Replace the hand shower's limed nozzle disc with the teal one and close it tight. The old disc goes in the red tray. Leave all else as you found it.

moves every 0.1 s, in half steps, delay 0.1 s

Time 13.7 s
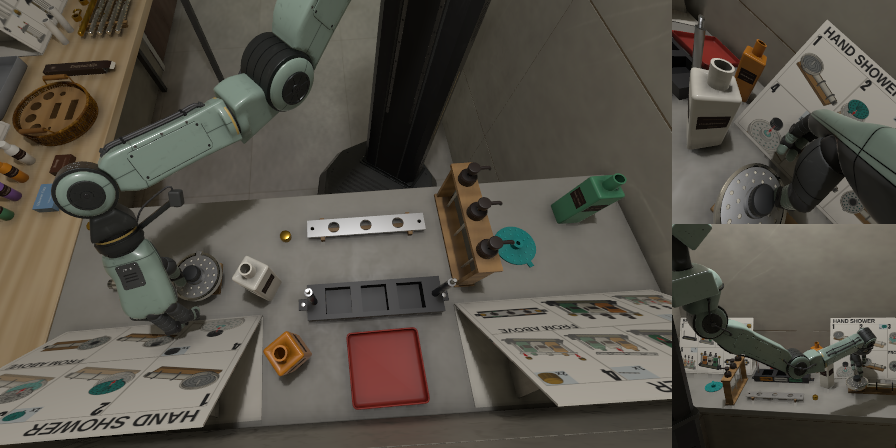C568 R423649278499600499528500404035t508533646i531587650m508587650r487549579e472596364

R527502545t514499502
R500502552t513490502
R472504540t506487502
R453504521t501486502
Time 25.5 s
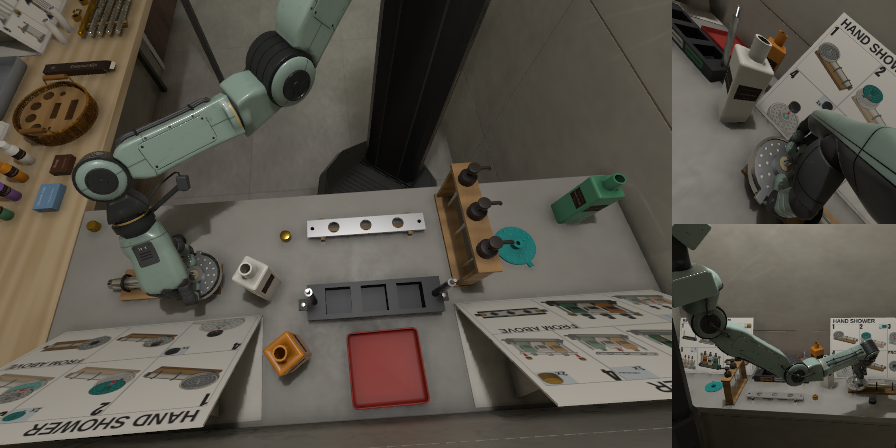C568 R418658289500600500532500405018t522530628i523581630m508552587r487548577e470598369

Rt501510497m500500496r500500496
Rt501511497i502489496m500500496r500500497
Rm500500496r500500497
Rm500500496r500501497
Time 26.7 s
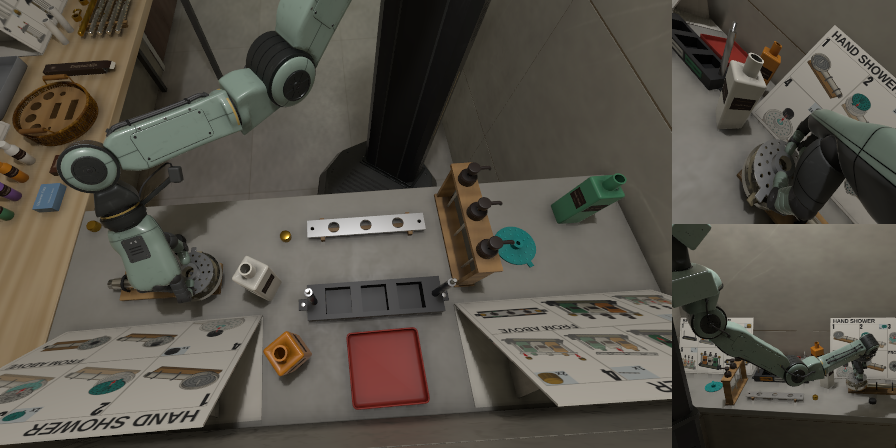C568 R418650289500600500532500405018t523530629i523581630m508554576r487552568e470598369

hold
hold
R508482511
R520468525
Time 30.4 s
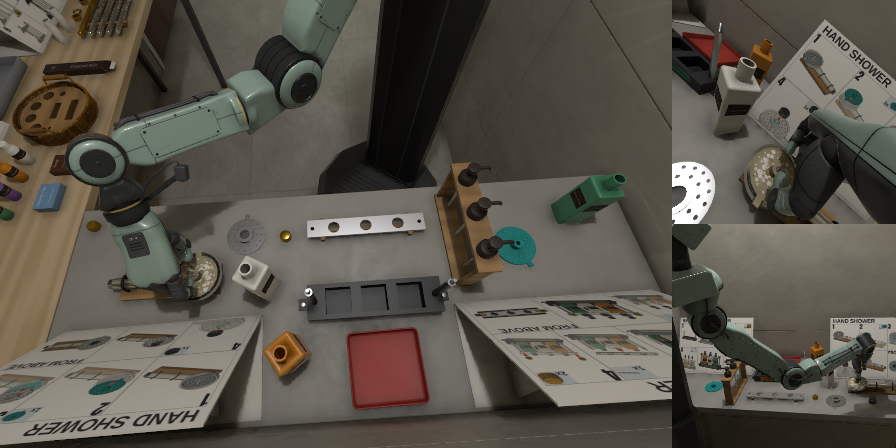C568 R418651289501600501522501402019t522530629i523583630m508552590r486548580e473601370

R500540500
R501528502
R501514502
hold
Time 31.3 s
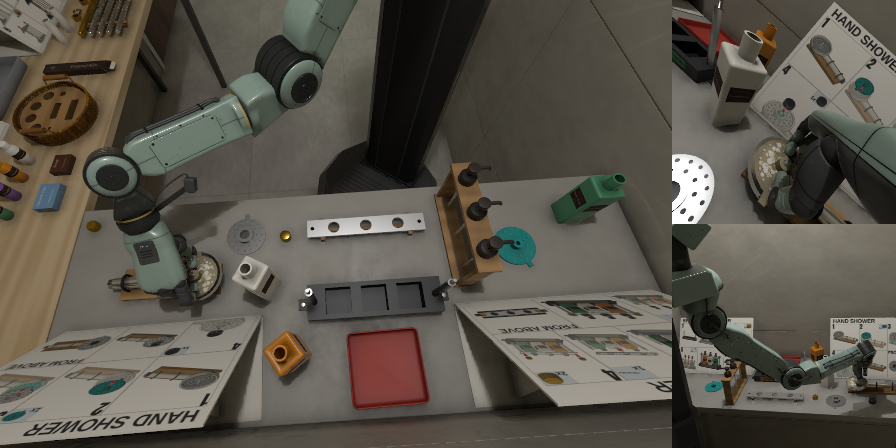C568 R418658289500600500521500402014t522533628i523579630m508552590r486548580e473602371

Ri501495500
Ri501495500
Rt500502500i500495500
Rt500503500i500495500
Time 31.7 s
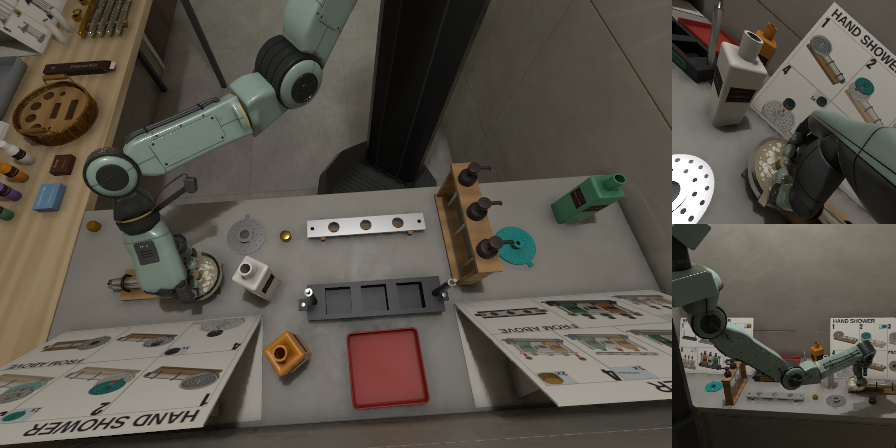C568 R418658289500600500521500402008t522536629i524573631m508552590r486548580e473602371

Rt500500499i500499500
Rt501504498i501496497m500500498r500500498
Rt501508496i502492495m500499496r500500496
Rt501510496i502491495
Rt501510497i502490496m500500496r500500496
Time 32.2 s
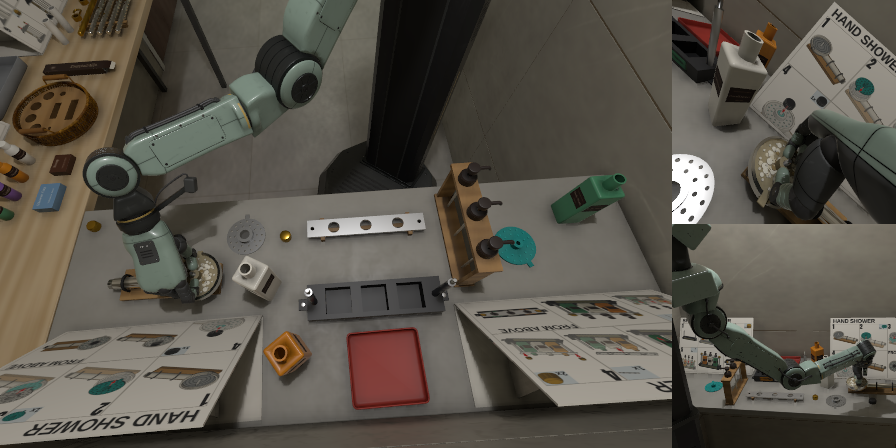C568 R418658289500600500521500402006t523537627i525573630m508552586r486548576e473602371

Rm500500496r500500497
R500494500m500500496r500500497
R500486500i501489495m500500496r500501497
R500476500
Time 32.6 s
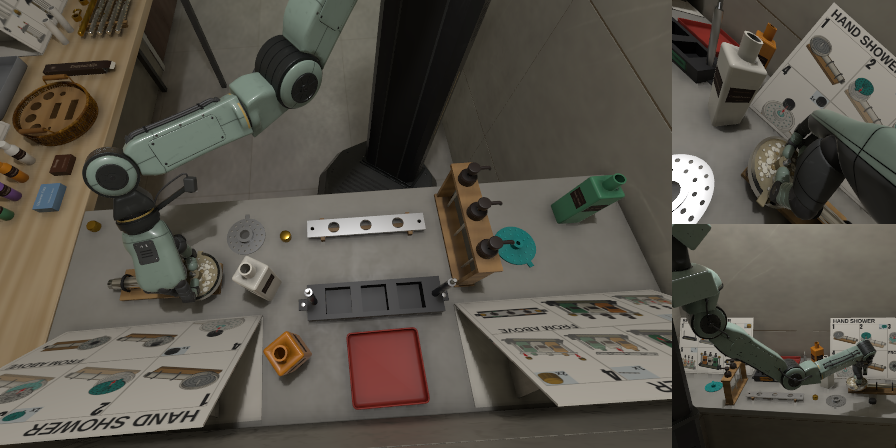C568 R418656289500600500521500402006t523537628i525572631m508552581r486549572e473602371

R500468500m500500496r500501497
R500468500
R500470500m500501498r500501497
R500480500
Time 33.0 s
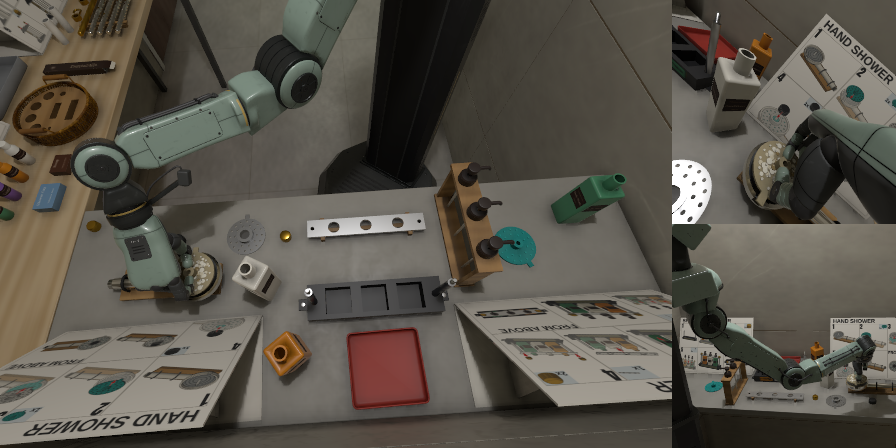C568 R418650289500600500521500402006t523537628i524572631m508552577r486550570e473601371

Rm500502499r500502498
hold
hold
R503472498497500502500
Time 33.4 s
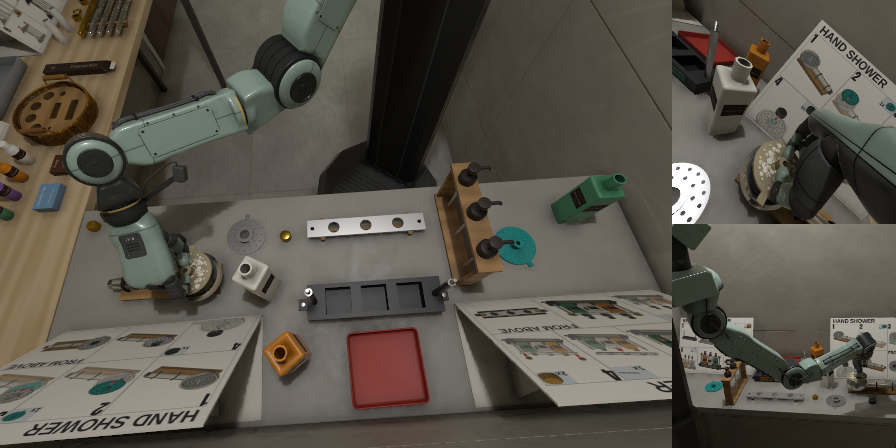C568 R418649289500600500521500402007t523537628i524572631m508554576r486552567e473601371

R508444497493500505500
R519430496487500512500
R528428495480500517500
R539428489476500517500
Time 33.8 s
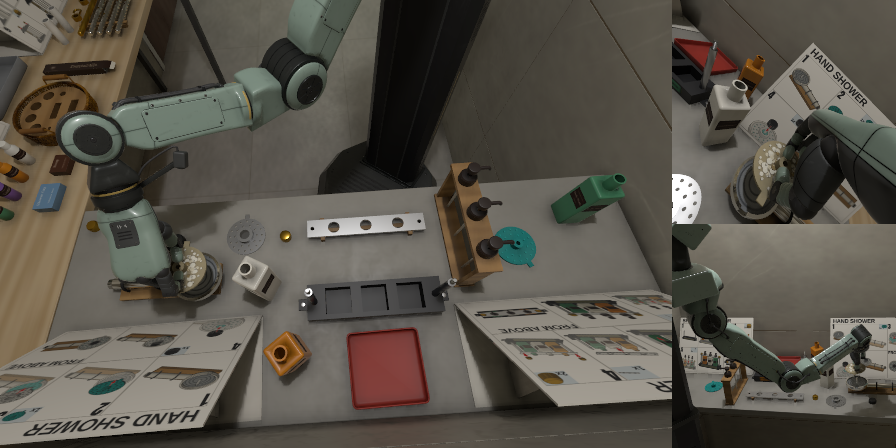C568 R421634287491599490521492403007t523537628i524572631m508554576r486552567e478606374

R548432485474500519500
R561436479476500515500
R572438470478500511500
R580442465485498503500
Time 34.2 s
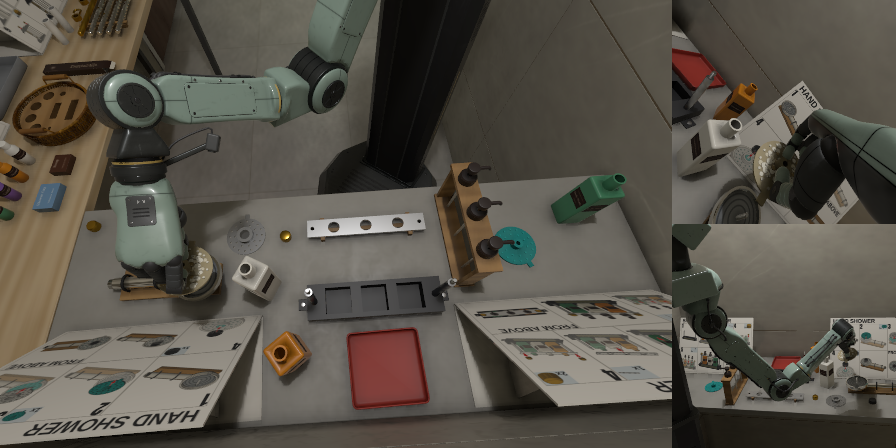C568 R433619282480594472523477405007t523537628i524572631m508554576r486552567e488613377

R584450462493498497500
R587458460497498495500
R590466458497498492500
R593474458497498492500
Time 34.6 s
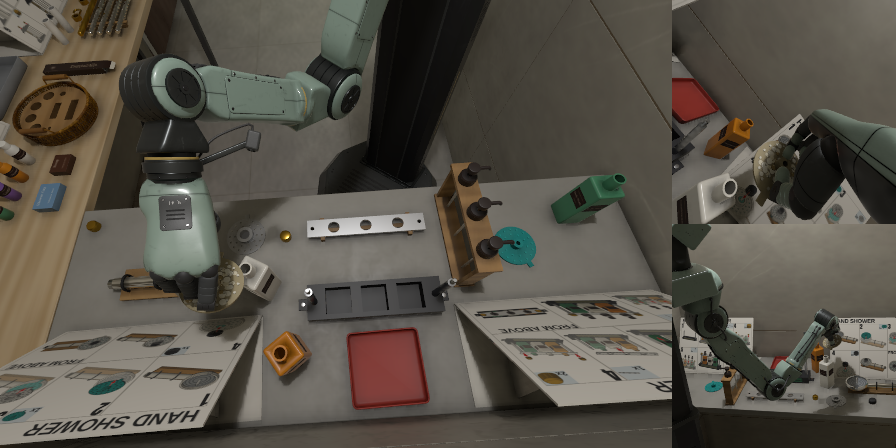C568 R455609272483593468523472407007t523537628i524572631m508554576r486552567e494614373

R595480457497498492500
R595490457497498492500
R595498457497498492500
R595506457495498493500
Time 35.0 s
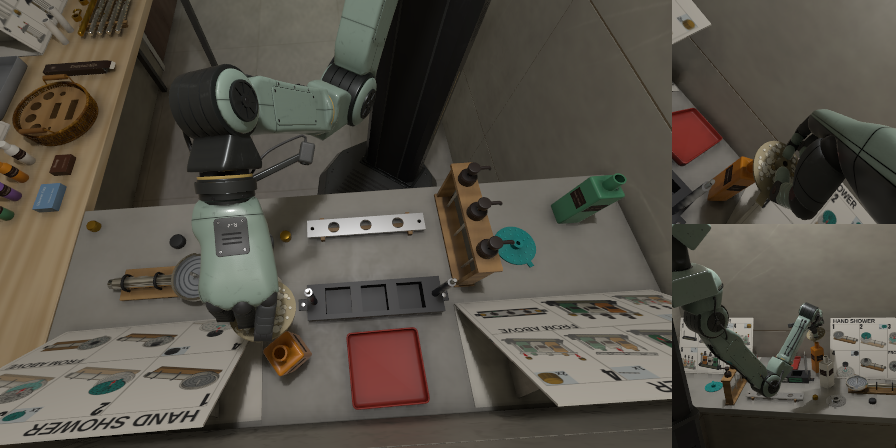C568 R474607263488593467523470407007t523537628i524572631m508554576r486552567e502614369

R595514457495498493500
R593526458497498492500
R590536460498500494500
R584548462497500495500
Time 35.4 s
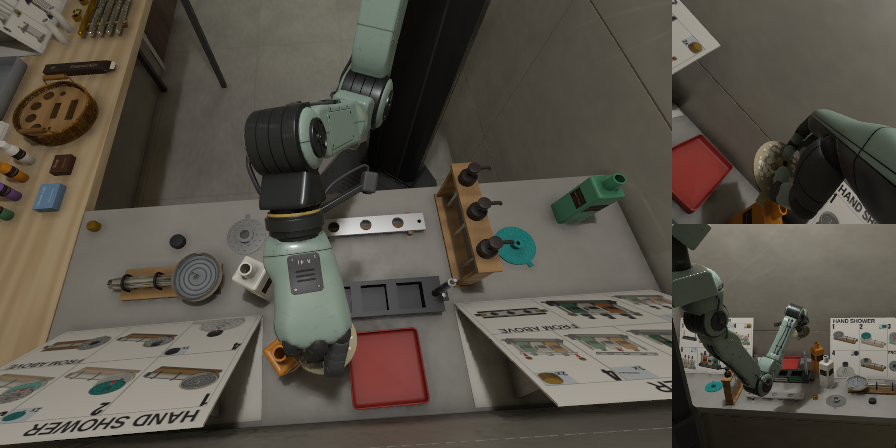C568 R495613254493593465522467408007t523537628i524572631m508554576r486552567e511616368

R578558464497498495500
R568570468505498494500
R558578471518500494500
R545578473528500495500
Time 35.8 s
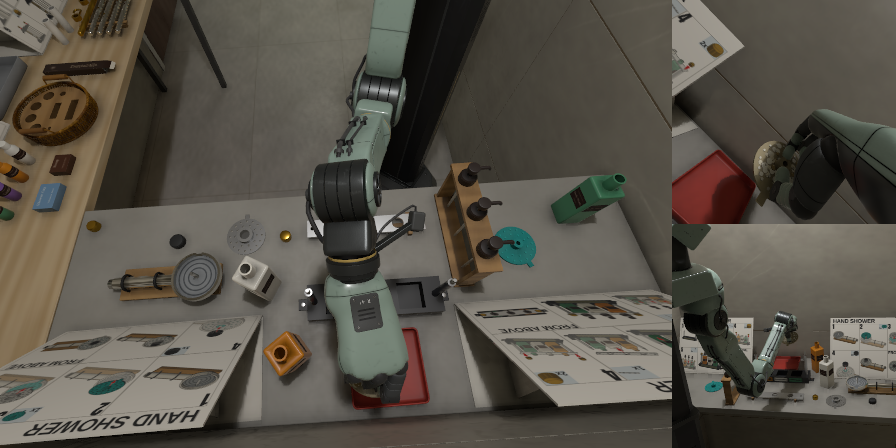C568 R510627247497595471521472406007t523537628i524572631m508554576r486552567e517616367

R533578477531500495500
R522580482532500497500
R516586488532500497500
R510578493523500498500t499509496i502489493
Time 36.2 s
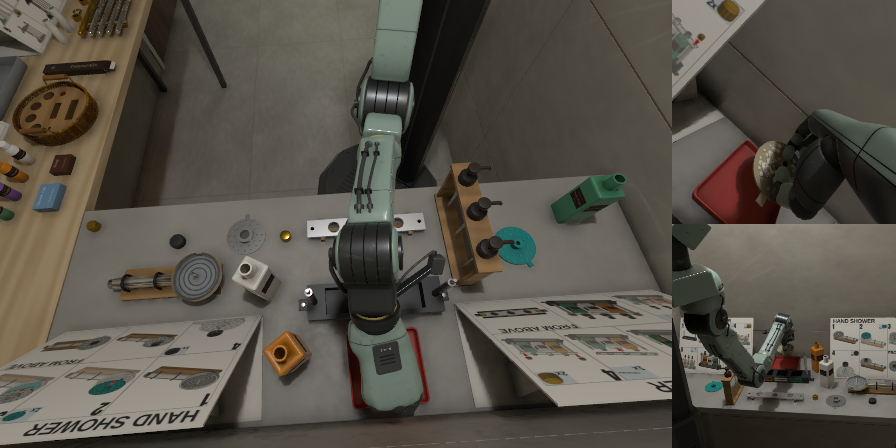C568 R516646244500600495520495402007t523537628i524572631m508554576r486552567e518611357

R503562498
R500536500503500500500
R500514500500500500500
hold
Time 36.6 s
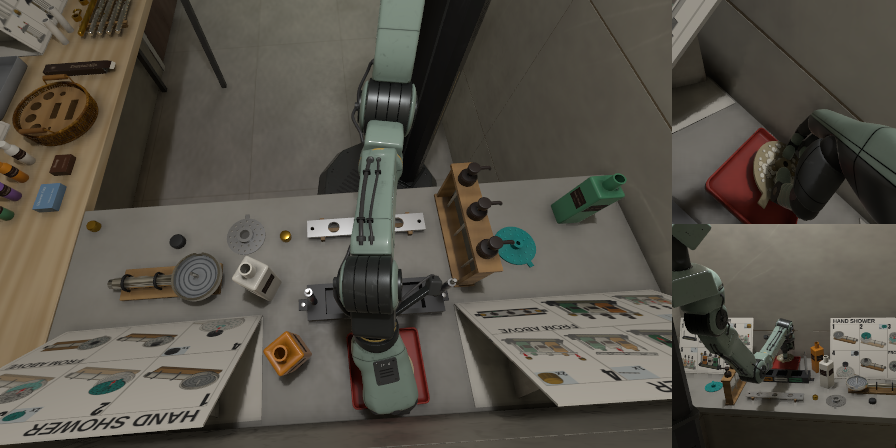C568 R517655243500600500521500402007t521537628i524572631m508554576r486552567e518609356

hold
hold
R498512497
R495526493
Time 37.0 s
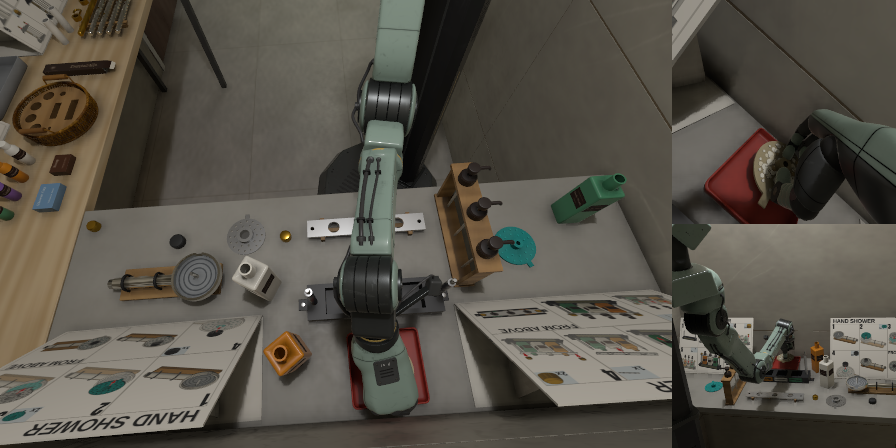C568 R517656243500600500521500402007t521537628i524572631m508554576r486552567e518610356

R497532495
R498530497
R498528501
R498524501t501507498i502492496
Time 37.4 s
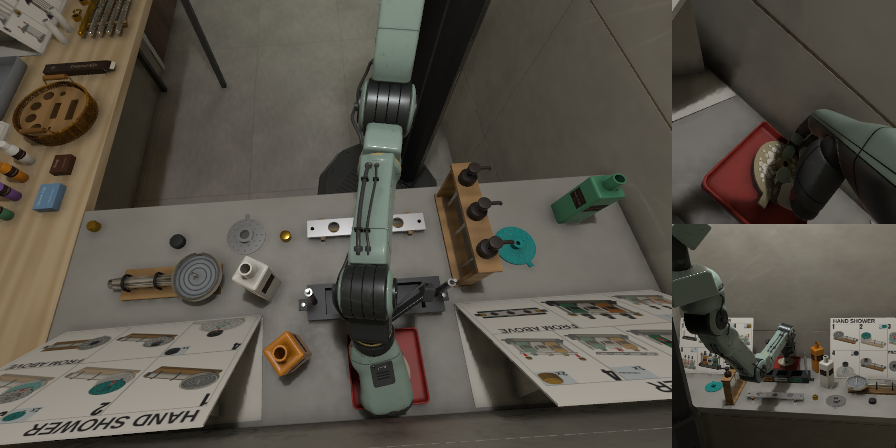C568 R516664242500600500521500402007t521537628i524572631m508554576r486552567e518609356

R500516500t500502499i500497498
R500508500t500499500i500501500
hold
Rt500499500
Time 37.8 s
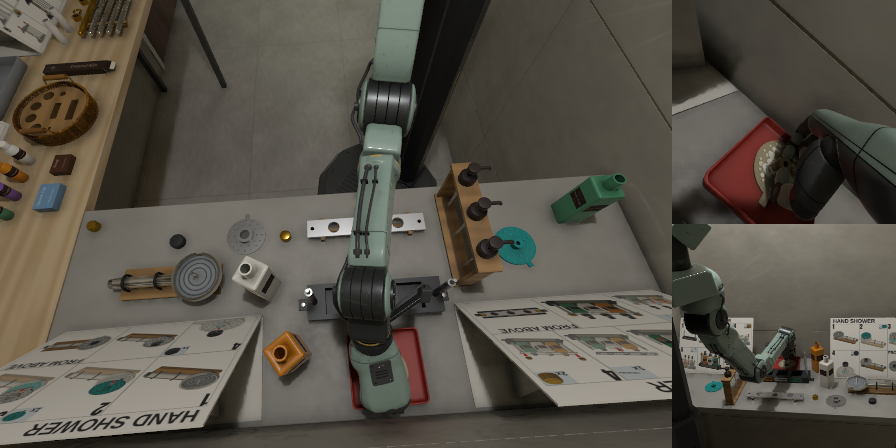C568 R516665242500600500521500402009t521536628i524574631m508554576r486552567e518609356

Rt500499500i500501500
Rt500496501i500503500
Rt500492501i499509500m500499504r500498504
Rt501494500i499508499m500500507r500497507
Rt501498500i499504500m500500507r500497508
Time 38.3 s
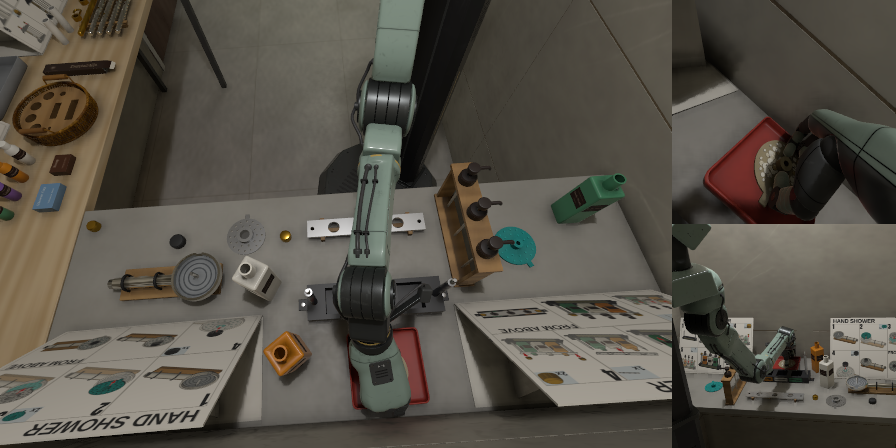C568 R516666242500600500521500402020t521529629i523582631m508553580r486550571e518610356

Rt501502500m500500507r500499507
R500498500t500502500m500499506r500500505
R500488500t500499500i500502500m500499505r500500503
R500470500r500500502
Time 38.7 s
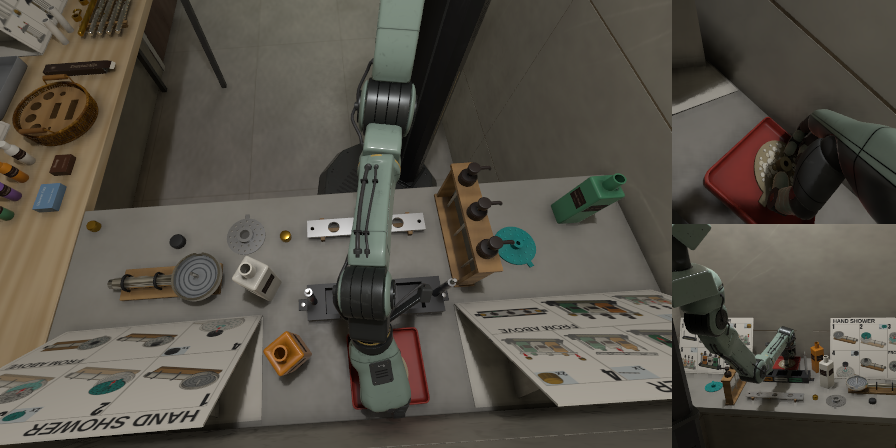C568 R516665242500600500521500402019t522530629i523583631m508553588r486548579e518610356

R501448502496500501500
R509426509488500501500
R514416517480500500500
R523418525471500501500
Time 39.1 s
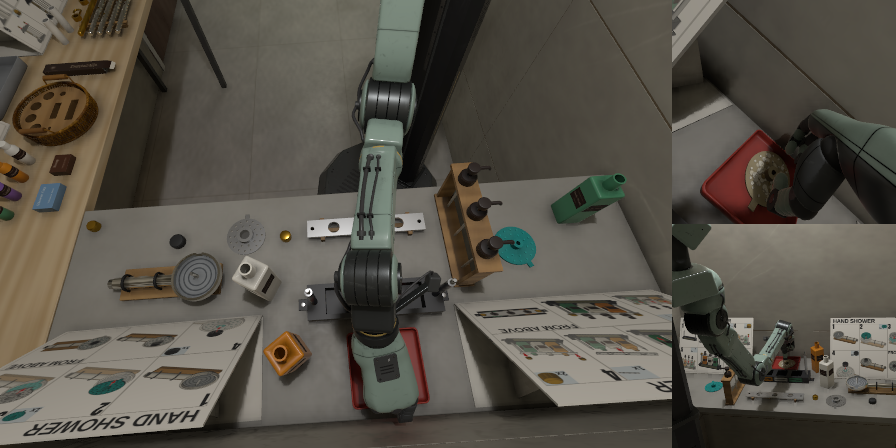C568 R518650243499600491520491403021t522529629i523584631m508552589r486548580e519613361

R530424532467500502500
R541426540467500499500
R550428546472500495500
R558430550482500496500
